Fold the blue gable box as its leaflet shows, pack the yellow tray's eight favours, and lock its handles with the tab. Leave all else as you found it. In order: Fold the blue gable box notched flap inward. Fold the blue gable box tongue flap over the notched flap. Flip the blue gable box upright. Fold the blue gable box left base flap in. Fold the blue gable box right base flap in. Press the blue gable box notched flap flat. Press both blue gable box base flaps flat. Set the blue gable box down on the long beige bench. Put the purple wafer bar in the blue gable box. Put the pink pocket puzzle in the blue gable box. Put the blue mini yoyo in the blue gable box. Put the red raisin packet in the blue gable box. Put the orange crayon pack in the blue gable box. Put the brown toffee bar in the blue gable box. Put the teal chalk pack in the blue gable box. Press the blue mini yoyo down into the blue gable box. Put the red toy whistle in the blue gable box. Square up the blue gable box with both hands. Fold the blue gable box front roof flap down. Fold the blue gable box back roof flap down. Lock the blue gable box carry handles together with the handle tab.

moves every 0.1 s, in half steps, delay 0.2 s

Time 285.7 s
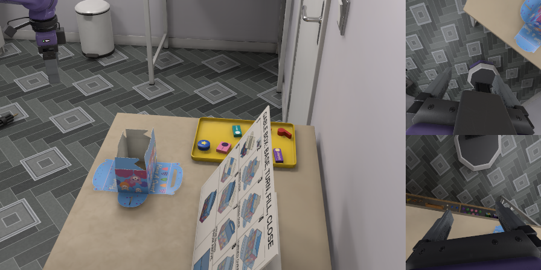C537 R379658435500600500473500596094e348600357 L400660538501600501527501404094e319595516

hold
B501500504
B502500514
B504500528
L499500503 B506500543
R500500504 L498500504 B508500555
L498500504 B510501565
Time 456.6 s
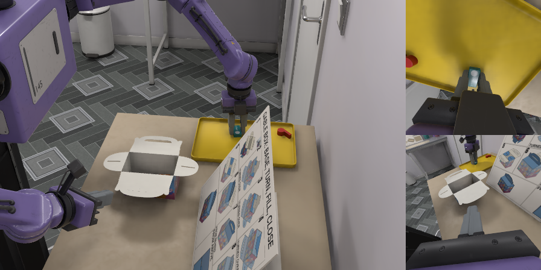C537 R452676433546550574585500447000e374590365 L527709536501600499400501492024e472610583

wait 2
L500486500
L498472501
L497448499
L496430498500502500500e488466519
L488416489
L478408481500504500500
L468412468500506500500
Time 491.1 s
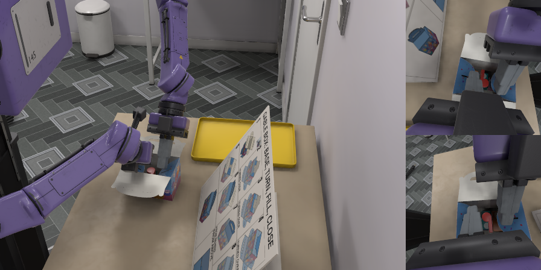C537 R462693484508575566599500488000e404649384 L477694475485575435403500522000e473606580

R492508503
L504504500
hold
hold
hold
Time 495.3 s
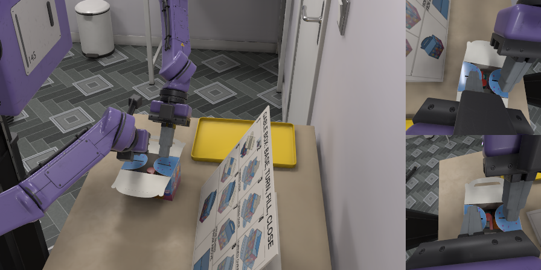C537 R461684483508575566599500488000e405646381 L478684475486575435403501522000e472600582

R500498486 L500500514
R501498471 L499498529
R500494448504502500500e488446451 L500494549496500500500
R500492432509504499500e482418433 L500492564492500503500
R499488416515506498500e472392421 L499490581486500504500
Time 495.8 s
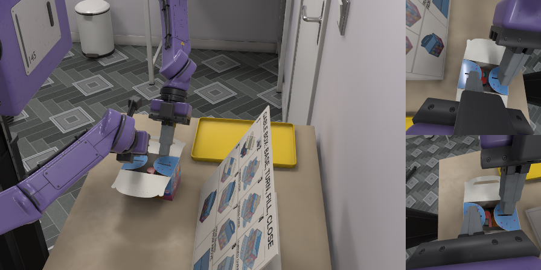C537 R461683480508575566599500488000e404643378 L478684479486574435403501522000e471600586

R500488406519506497500e462382425 L498490591480500506500
R498492400524508497500 L498496598475500506500
R502498397527508495500 L500502597471500506500
R500506398527510495500e453412466 L500510594471500506500
R501514400527510495500 L503518588473500505500
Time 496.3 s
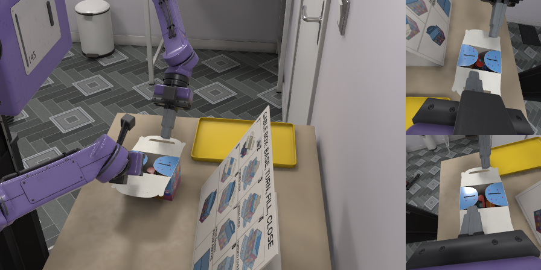C537 R460681461512565575599500484000e396622364 L478682497483565425402500522000e456607605

R500522410523510495500 L503524576477500505500
R501528423519508497500 L503528562482500505500
R501534445515506498500 L501534542486502504500
R502540466511504498500 L498540523489502502500
R504548491 L496548500
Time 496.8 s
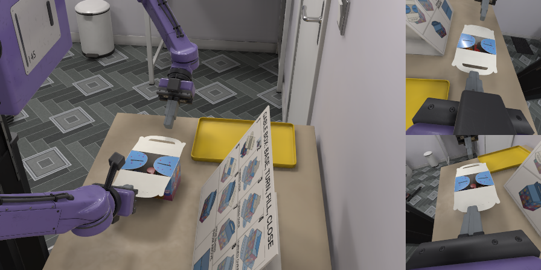C537 R460685444519552583598500478000e390612361 L478687511481552416402500522000e445613613

R505554508 L495552484
R508552528502500499500 L493548467
R509544541 L489540457e516536473
R511532552 L488530451
R511524552 L487522449
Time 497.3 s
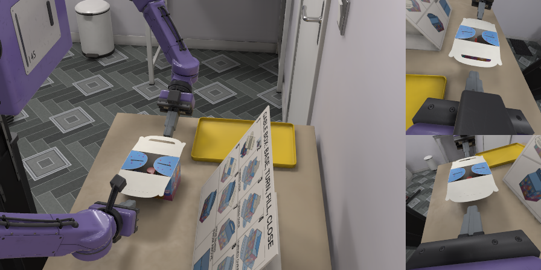C537 R462696446520549585597500477000e392620363 L477697507480549415403501523000e447619609

R511516547 L489514457
R509510537 L490508466
L494504480
R502502511
hold
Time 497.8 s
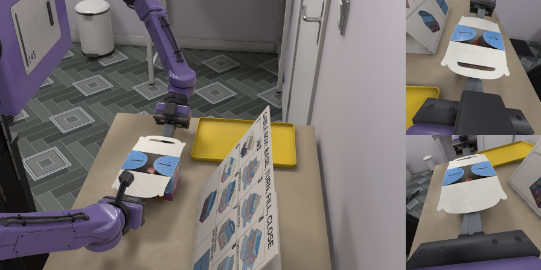C537 R464699454520549585597500477000e396627366 L475699500480549415403501523000e450623605

L500500500
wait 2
R501488502 L500496500
R502476506 L497492499500498500500
R503464508 L497486499
R502460511 L497480499
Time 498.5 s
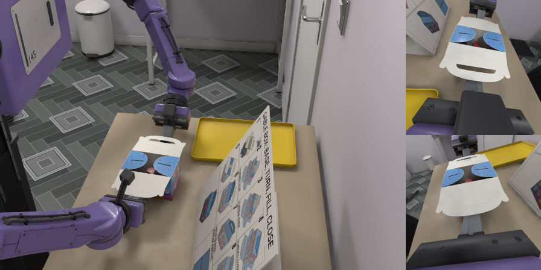C537 R464698455520550584597500477000e396626366 L475699500481549415403501523000e450623605

R503458508 L499470498
R504460510 L500462496
R503462512 L499458491
R503464517 L498458489
R505466523 L496462486
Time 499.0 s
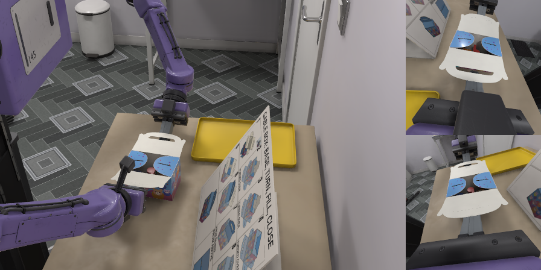C537 R464690457520550584597500477000e397622364 L475694499481549415402501522000e450619607

R507470526 L495464484
R508476531 L496468479
R507482533 L496472474
R508484535 L494476468
R507488533 L491480468
